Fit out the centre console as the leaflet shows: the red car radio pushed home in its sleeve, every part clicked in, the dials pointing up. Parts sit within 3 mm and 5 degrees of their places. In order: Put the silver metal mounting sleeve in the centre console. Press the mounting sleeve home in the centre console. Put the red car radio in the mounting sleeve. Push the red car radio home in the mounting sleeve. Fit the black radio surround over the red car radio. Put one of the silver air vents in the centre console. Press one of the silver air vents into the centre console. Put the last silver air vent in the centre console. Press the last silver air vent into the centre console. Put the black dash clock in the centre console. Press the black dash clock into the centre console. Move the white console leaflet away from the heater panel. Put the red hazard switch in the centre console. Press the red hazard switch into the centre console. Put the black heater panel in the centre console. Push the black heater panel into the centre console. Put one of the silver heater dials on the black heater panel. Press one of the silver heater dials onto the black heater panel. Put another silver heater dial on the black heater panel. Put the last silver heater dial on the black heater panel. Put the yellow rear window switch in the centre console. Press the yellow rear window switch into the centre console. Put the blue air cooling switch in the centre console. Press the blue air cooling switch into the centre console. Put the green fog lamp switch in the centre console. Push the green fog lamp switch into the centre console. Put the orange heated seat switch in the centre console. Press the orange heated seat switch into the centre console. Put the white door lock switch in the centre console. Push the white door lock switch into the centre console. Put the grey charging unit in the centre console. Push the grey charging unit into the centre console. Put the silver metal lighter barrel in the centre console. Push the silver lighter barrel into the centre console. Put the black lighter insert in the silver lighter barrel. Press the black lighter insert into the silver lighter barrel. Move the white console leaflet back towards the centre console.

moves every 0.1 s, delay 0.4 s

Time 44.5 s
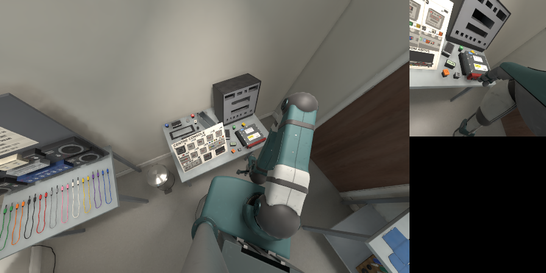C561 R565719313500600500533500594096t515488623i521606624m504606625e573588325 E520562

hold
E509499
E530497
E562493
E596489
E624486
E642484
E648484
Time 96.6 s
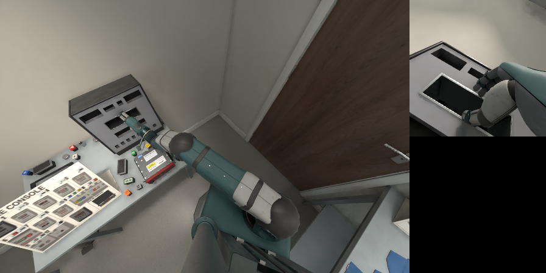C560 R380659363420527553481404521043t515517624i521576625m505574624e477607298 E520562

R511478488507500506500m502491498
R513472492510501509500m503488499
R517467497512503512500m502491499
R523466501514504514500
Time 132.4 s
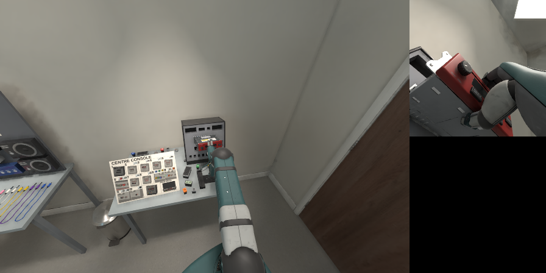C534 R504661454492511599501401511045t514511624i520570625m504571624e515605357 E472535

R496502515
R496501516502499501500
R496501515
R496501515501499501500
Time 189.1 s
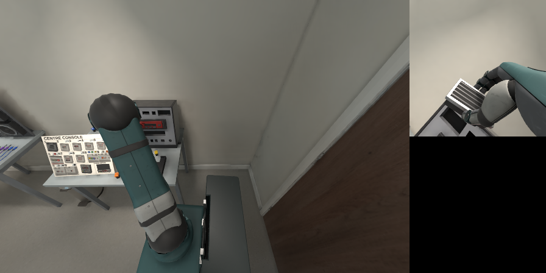C543 R378615425458568560474428564044t515517624i521576625m504577625e445547314 E414545

R543531515518508502500
R544527514517508501500
R544523514515509501500
R538518512512507501500
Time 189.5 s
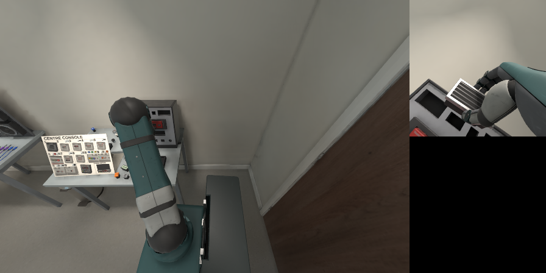C543 R395628434461552576487415551044t515517624i521576625m504577625e445556327 E414545

R530514510509506500500
R520509509505504500500
R512506508502502500500
R506504508501501500500
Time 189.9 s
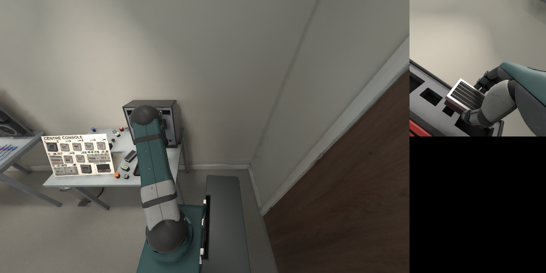C543 R413638440470532590493405531044t515517624i521576625m504577625e447570341 E414545

R502503507500501500500
R501501506
R500501503
R500501501
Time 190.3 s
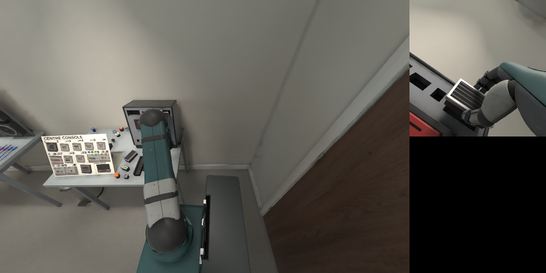C543 R420642444475526593495403525044t515517624i521576625m504577625e449578347 E414545

hold
R500499500
R500499500
hold
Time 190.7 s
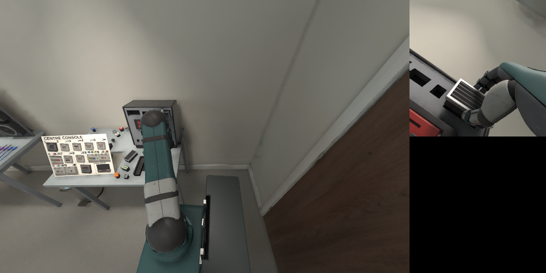C543 R420642446475526593495403526044t515517624i521576625m504577625e450580348 E414545

hold
R500499501498500501500
R500499501496499502500
R500499501495499502500
R500499502495499501500
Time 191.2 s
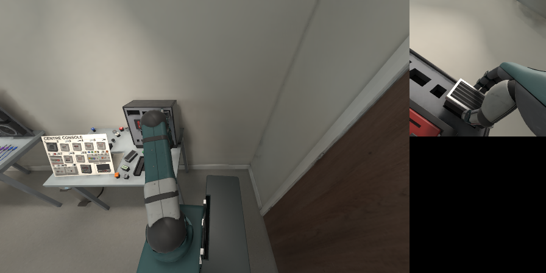C543 R421642446475526593495403526044t515517624i521576625m504577625e450580348 E414545

R500498502495499501500
R500499502496499501500
R500499502497500501500
R500500503498500501500
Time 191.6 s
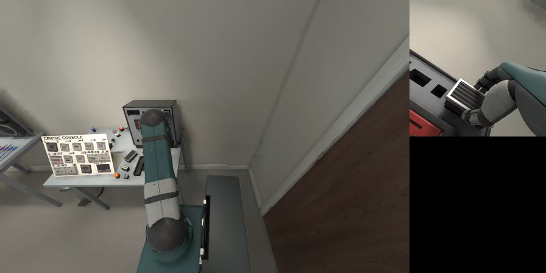C543 R420642447474531591497405531044t515517624i521576625m504577625e450578347 E414545

R500500504
R500501504
R500500503
R501499503
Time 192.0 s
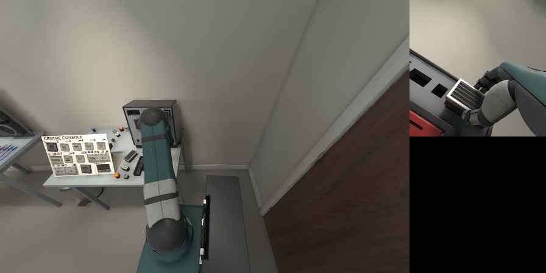C543 R420642448472535590498407536044t515517624i521576625m504577625e450576346 E414545

R502499502
R503499501
R503499501501501500500
R503498501502501500500
